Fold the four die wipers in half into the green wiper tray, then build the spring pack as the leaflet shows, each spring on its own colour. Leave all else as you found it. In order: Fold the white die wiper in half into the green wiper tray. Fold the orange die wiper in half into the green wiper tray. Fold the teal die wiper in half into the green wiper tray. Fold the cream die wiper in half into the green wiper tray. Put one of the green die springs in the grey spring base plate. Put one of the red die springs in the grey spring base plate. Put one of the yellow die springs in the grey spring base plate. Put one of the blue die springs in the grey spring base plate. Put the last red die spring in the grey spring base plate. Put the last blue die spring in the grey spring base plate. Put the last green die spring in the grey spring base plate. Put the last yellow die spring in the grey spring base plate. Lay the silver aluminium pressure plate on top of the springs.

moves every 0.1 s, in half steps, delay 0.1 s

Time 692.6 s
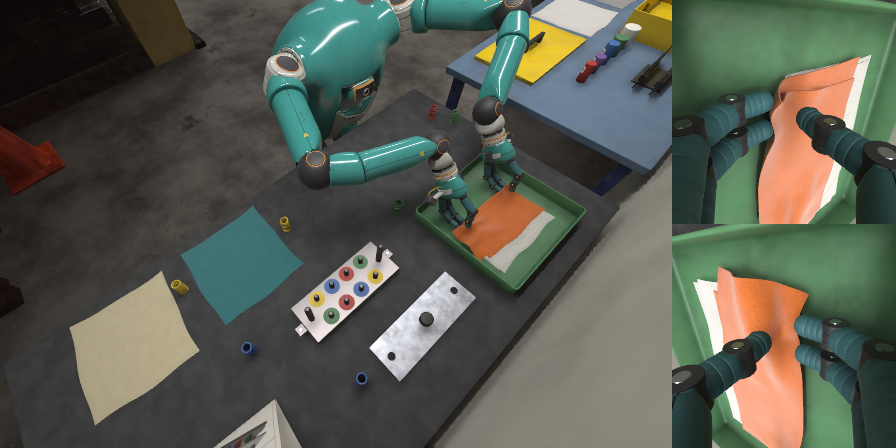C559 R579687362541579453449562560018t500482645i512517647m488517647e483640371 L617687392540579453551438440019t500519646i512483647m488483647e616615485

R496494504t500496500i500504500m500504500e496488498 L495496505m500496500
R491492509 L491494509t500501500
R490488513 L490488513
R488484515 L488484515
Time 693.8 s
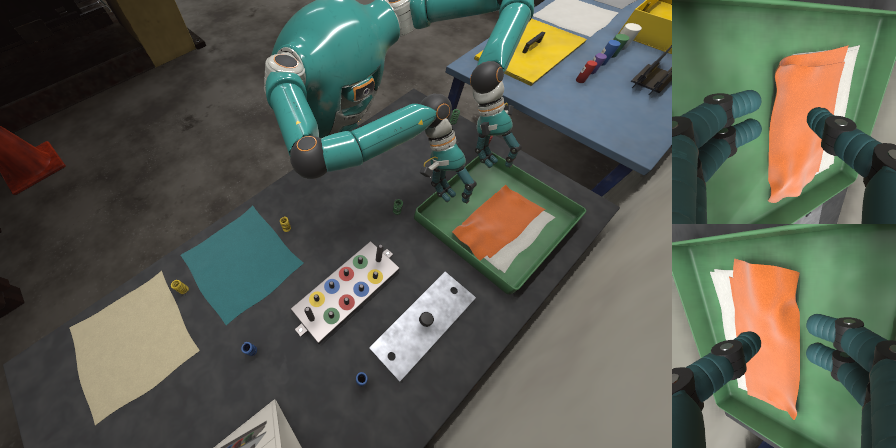C559 R570666373535585460445553565033t500474646i512524647m488524647e480626370 L606668403534585460555448435033t500525646i512475647m488476647e616601493

R458486511505500507500i500501500m500501500 L458480513507500505500i500499500m500499500
R444480516509500507500t500498500i500502500m500502500 L446478518507500507500t500502500i500498500m500498500
R431478520511500507500i500501500m500501500 L433476518509500509500
R423478521511500509500t500498500i500502500m500502500 L427476518511500509500t500502500i500498500m500498500e476470481
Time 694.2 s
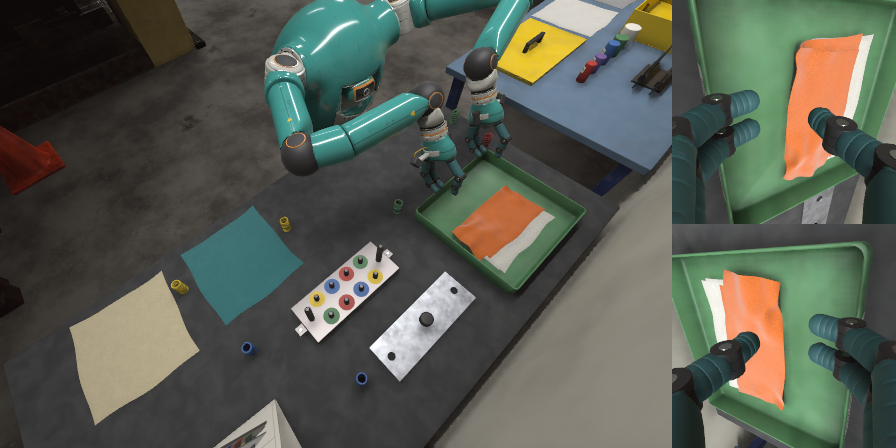C559 R558662376531589465443546568036t500473646i512526647m488526647e472623369 L594663407530589465558454432036t500527646i512474647m488474647e614598491

R421482519511500511500 L425478519511500509500e475474477
R422484515511500511500 L423480519511500509500e476480477
R424490513511500509500t500499500 L424490515511500509500i500499500m500499500
R424494509511500509500 L422498511511498509500
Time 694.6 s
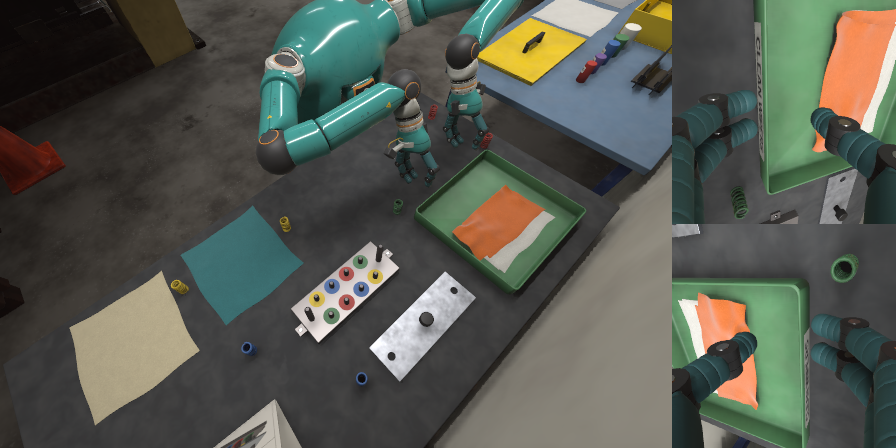C559 R543659380525593472440538570038t500472646i512527647m488527647e459620368 L579659411524593472560463429038t500528646i512473647m488473647e608593486

R423498505511500509500 L421498507511498509500
R423500503511500509500 L423500505511500507500
R423500503511500509500 L421502503509500507500
R423502505509500509500 L421502503509500509500
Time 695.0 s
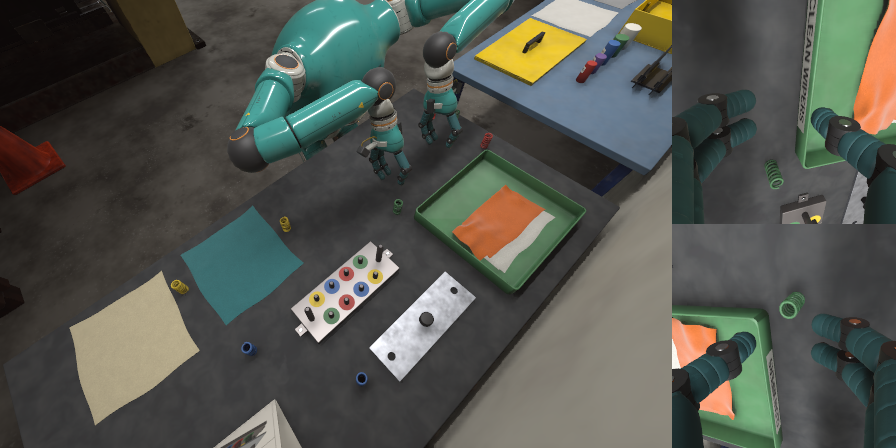C559 R525658381519596479438528573039t500471646i512527647m488527647e444618369 L562659412519596479563472427039t500528646i512472647m488472647e601592477

R423504503509500509500 L419502501509500509500
R421504501509498509500 L420502499509498509500
R420506499509498509500 L420506499509498509500e452498460
R418508496509500507500 L418508496509500507500
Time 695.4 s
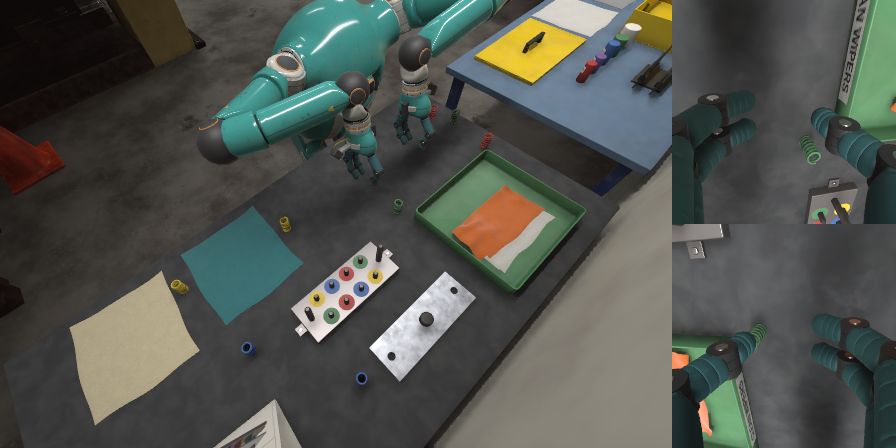C559 R508659382513598485435519574039t500471646i512527647m488527647e427615375 L544660412513598486565481426039t500528646i512472647m488472647e591591468

R418510494511500507500 L416512496509500507500
R418512494511500509500 L416514494509500509500
R421516491509500509500 L419518491509500509500
R421520489509498509500 L419520489509500509500
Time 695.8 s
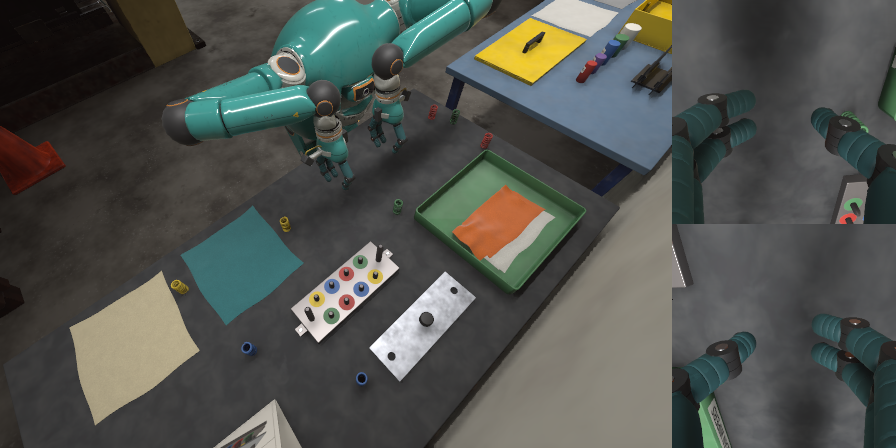C559 R490662381507600493435510575039t500471646i512527647m488527647e410608387 L525663412507600493566491425039t500528646i512472647m488472647e579594459

R425522487509498507500 L425522487507500507500
R433522486507500507500 L435522488505498507500
R447518488505500505500 L449520490505498507500
R463514492504500504500e483494522 L465514492504500504500
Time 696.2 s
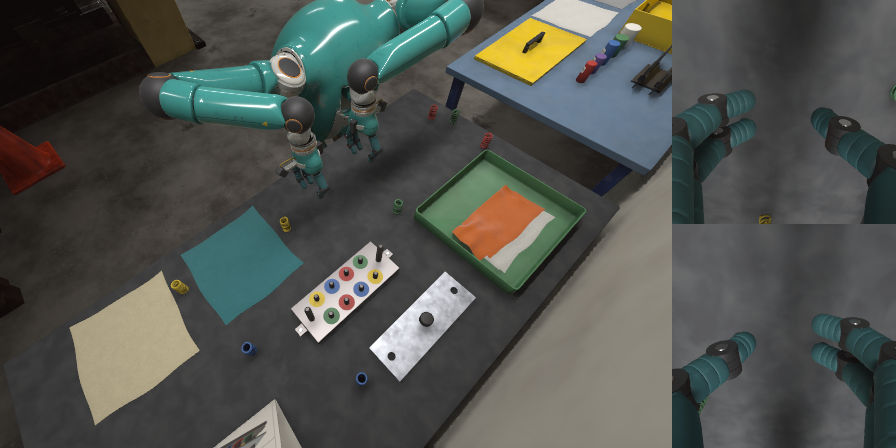C559 R474667378502600499434502575039t500471646i512527647m488527647e401602399 L509667409502600499567498426039t500528646i512472647m488472647e568599452

R480508496 L480508496
hold
hold
hold
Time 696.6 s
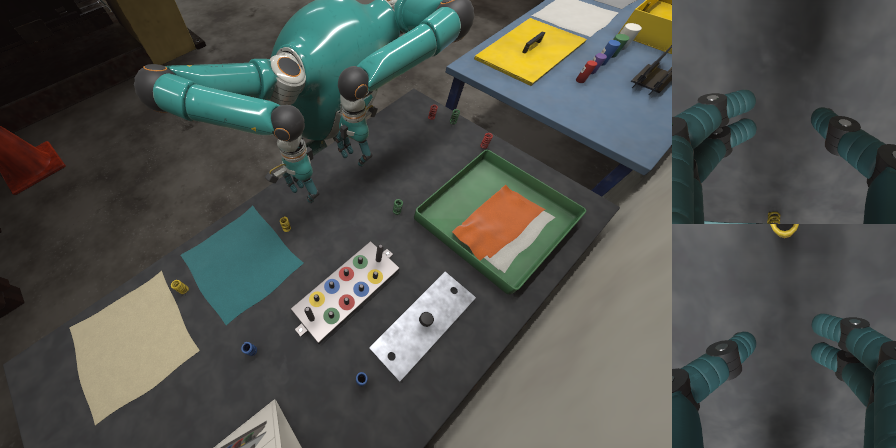C559 R470668377500600500434500575039t500471646i512527647m488527647e400602400 L506669408500600500567500425039t500528646i512472647m488472647e566600451

B500499500
B500496500
B500492500
B500488500
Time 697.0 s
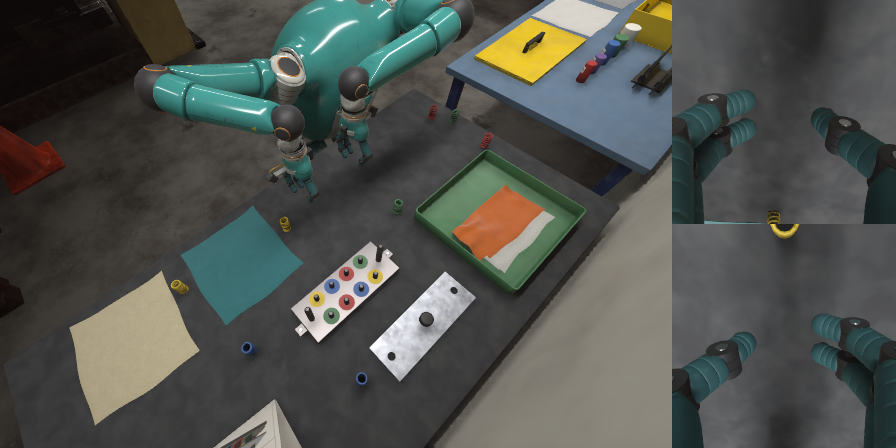C559 R470668377500600500434500575039t500471646i512527647m488527647e398602399 L505669408500600500567500425039t500528646i512472647m488472647e565600450

B500485500
B500481500
B500478500
B500475500
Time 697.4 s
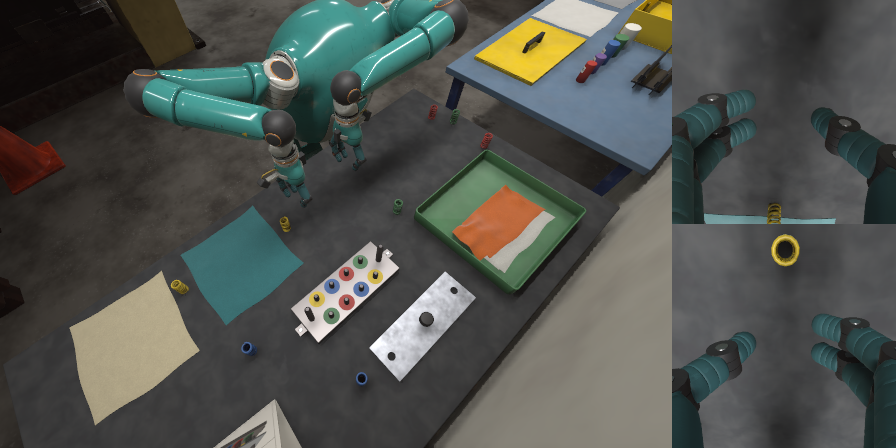C559 R463668371500600500434500575039t500471646i512527647m488527647e392602394 L499669402500600500567500425039t500528646i512472647m488472647e559600445

B500472499
B500469499
B500467500
B500465500
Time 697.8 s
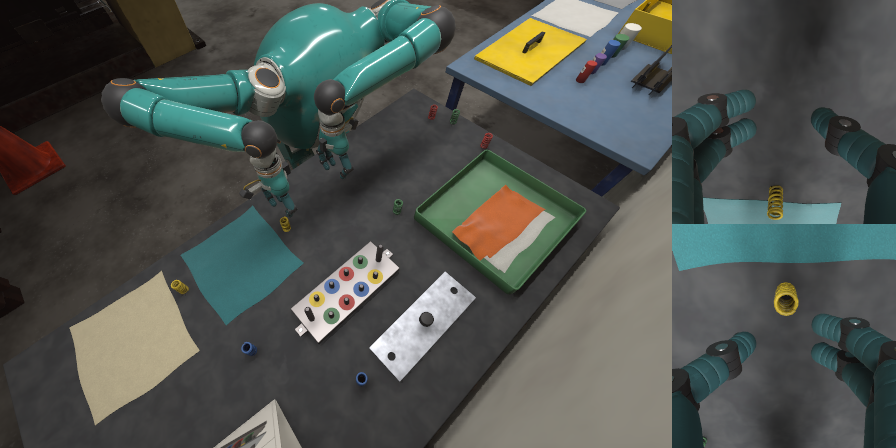C559 R454668363500600500434500575039t500471646i512527647m488527647e382602385 L490669395500600500566500425039t500528646i512472647m488472647e549600436

B500464500
B501463500
B501463500
B500462499
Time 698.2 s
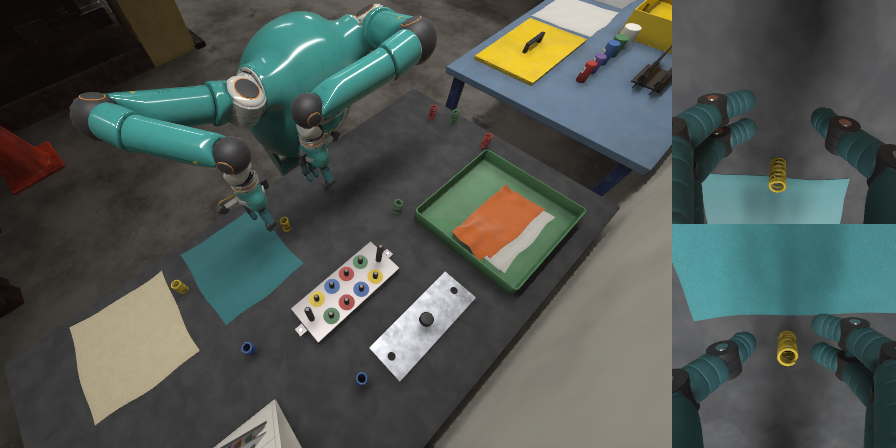C559 R442668353500600500434500575039t500471646i512527647m488527647e370602374 L477669384500600500566500425039t500528646i512472647m488472647e536600425

B500462499
R498500500 B500463500
B500464500
B500466500
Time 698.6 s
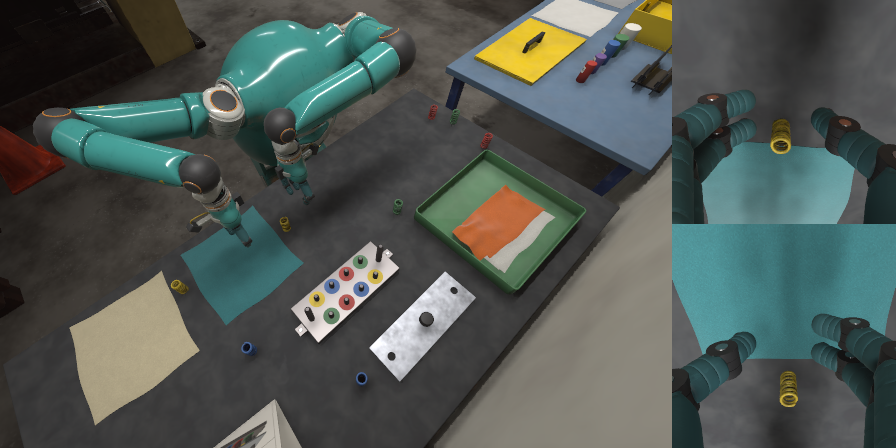C559 R429668342500600500434500575039t500471646i512527647m488527647e357602364 L465669373500600500566500425039t500528646i512472647m488472647e524600414

B500468500
B500470500
B500472499
B500475499
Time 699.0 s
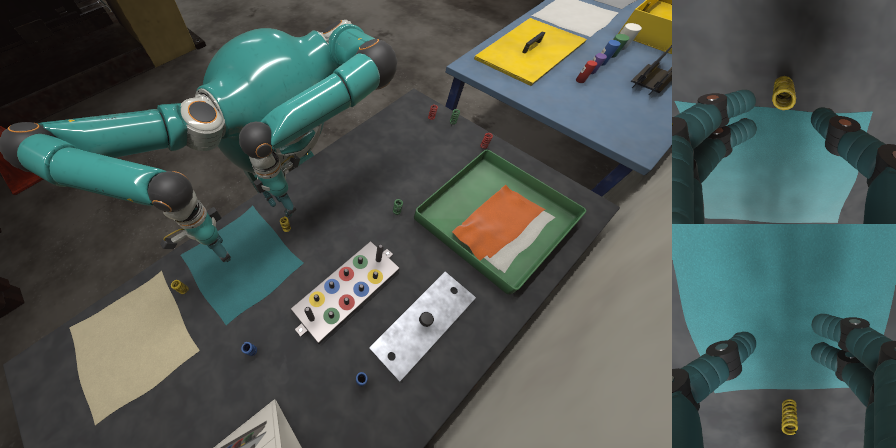C559 R418668333500600500434500575039t500471646i512527647m488527647e347602355 L454669364500600500566500425039t500528646i512472647m488472647e513600406

B500478500
B500482500
B500485500
B500489500
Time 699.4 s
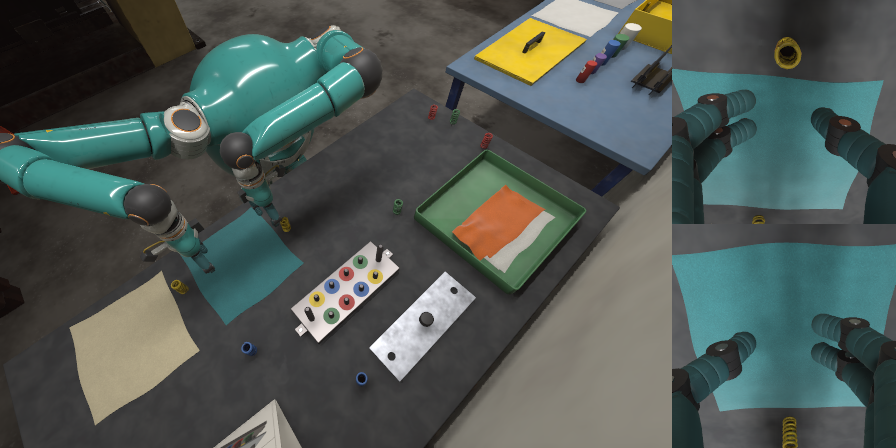C559 R410668327500600500434500575039t500471646i512527647m488527647e340602350 L446669358500600500566500425039t500528646i512472647m488472647e507600400

B500493500
hold
hold
hold
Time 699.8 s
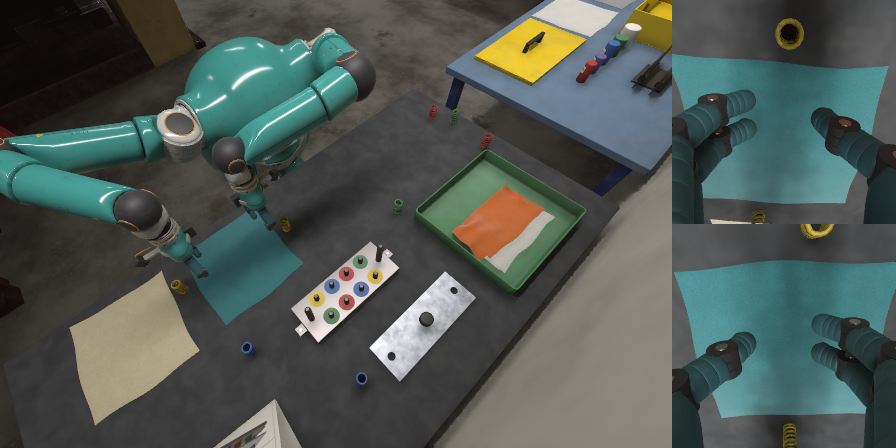C559 R409668325500600500434500575039t500471646i512527647m488527647e339602349 L445669357500600500566500425039t500528646i512472647m488472647e506600399

hold
hold
R498510500 L498510500
R496520500 L498520502
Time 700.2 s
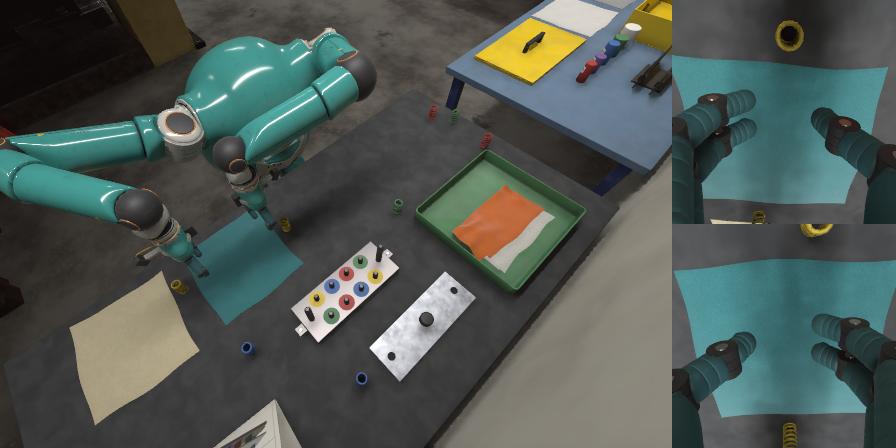C559 R409668325500600500434500575039t500471646i512527647m488527647e339602349 L445669357500600500566500425039t500528646i512472647m488472647e506600399

R496530500 L496530502
R494540501 L496536500
R492548501502500500500 L494544499502500502500
R492550499 L492550501
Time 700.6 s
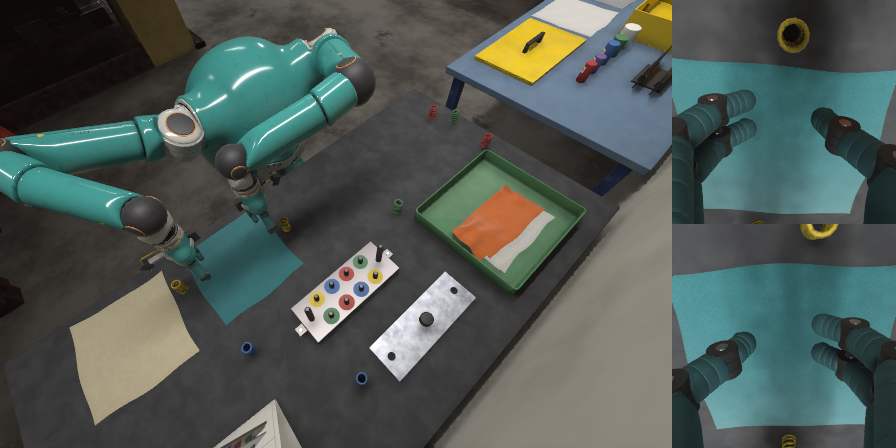C559 R408677326500600501434499575039t500471646i512527647m488527647e339602349 L444677357500600501566501425039t500528646i512472647m488472647e505605397

R496548500 L494548501
R496542502500500502500 L494542501
R498534502 L496532500
R498524502 L498522500
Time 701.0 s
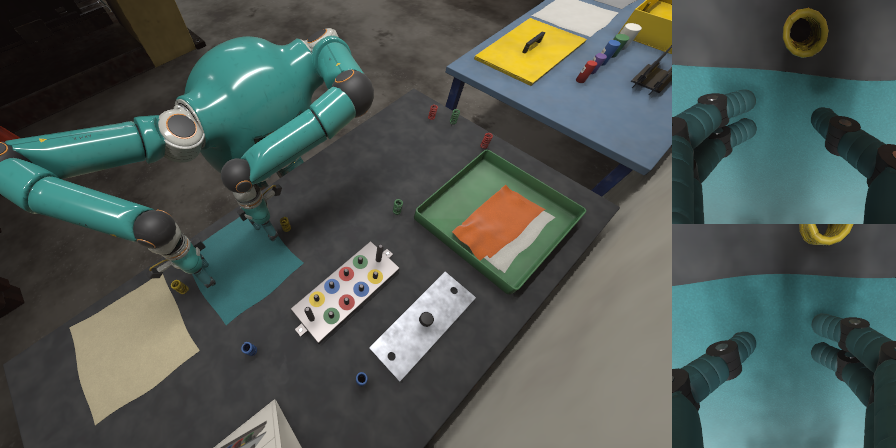C559 R407686326499600501434498575039t500471646i512527647m488527647e340603346 L442686357500600501566501425039t500528646i512472647m488472647e504610396

R500512500 L500512500502498500500
hold
L500500500500500500500
hold
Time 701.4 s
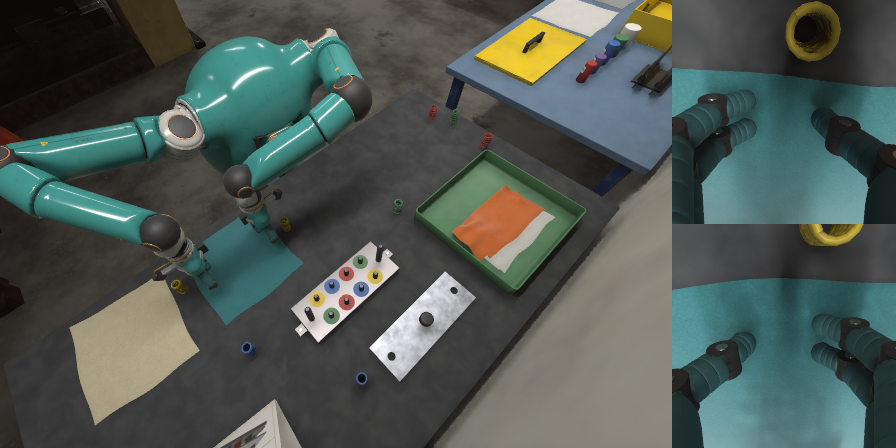C559 R407688326499600501434499575039t500471646i512527647m488527647e341604346 L442688357499600502567502426039t500528646i512472647m488472647e504611395

R498500500 L500500500
R498508500 L500506500
R500516500 L500512500
R502516500 L500516500
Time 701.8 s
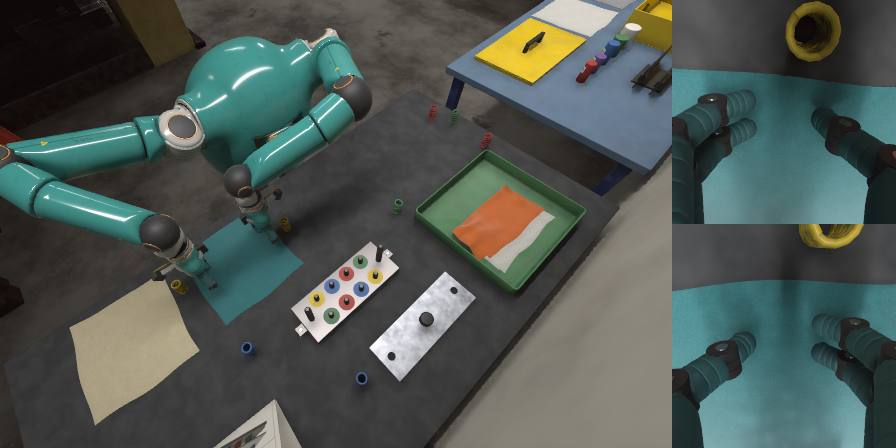C559 R407690326499600501434498575039t500471646i512527647m488527647e341604345 L442690357499600502567502425039t500528646i512472647m488472647e504611395

R500514498 L500514500
R500510500 L500510500
R500508500 L500508500
R500508500 L500506500
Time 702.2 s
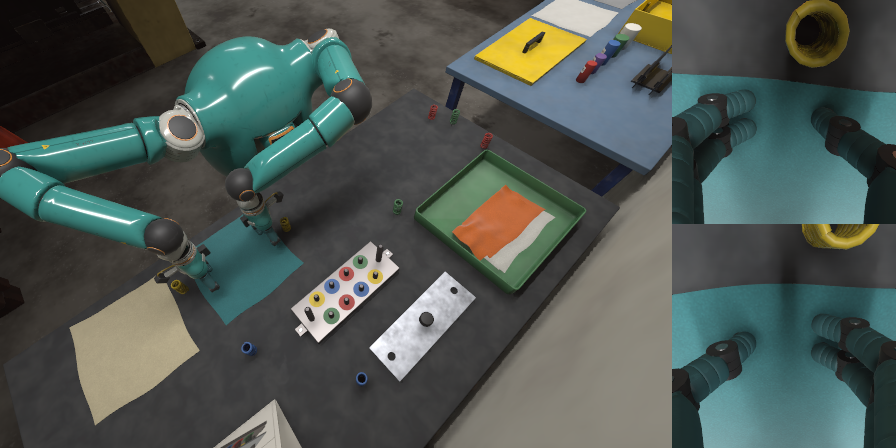C559 R407692326499600501434499575039t500471646i512527647m488527647e341605344 L442692357499600502567502425039t500528646i512472647m488472647e503612395

R500510500 L500508498t500501500
Lt500499500m500501500
Rt500506498i500495499m500496499 Lt500495499i500504499m500504499
Rt500513497i500491498m500491498 Lt500491498i500507499m500507499
Rt500518495i500486497m500486497 Lt500486496i500510498m500511498
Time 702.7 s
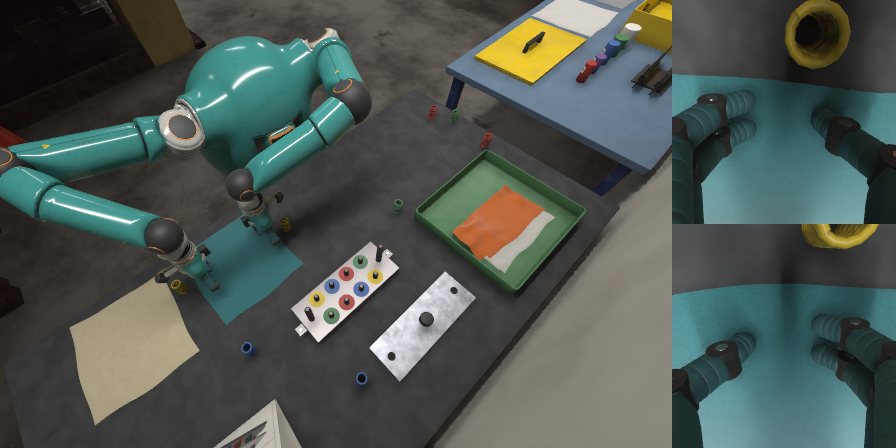C559 R406692326498600501434498575034t500475644i512526646m488526646e341605344 L442692357499600501567502425036t500526645i512473646m488473646e503613395

Ri500487497
R504506496500498498500t500506498i500489498 Lt500494499m500507499
R505506495t500500501i500491499m500497500 Lt500500501
Rt500496502i500496500m500502501 Lt500503502i500500501m500504500
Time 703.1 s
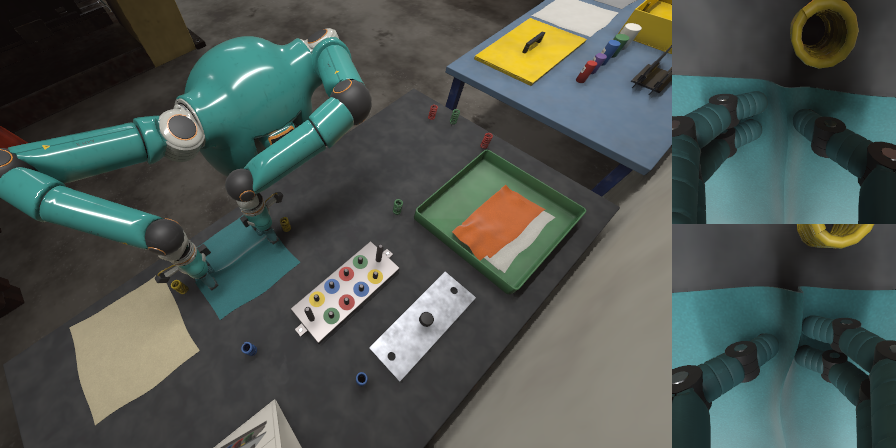C559 R406692326498600502434497575013t500487641i512521644m488514644e341605344 L442692357499600502566502425019t500515643i512481645m488477646e503613395

Rt500493503i500498501m500505502 Lt500505503i500496502m500499501
Rt500492504i500500502m500506503 Lt500507503i500497502m500503501
Rt500495503i500503502m500504502 L504506496t500504502i500500501m500499501
Rt500503500i500497500m500498500 Lt500497499i500504499m500505499
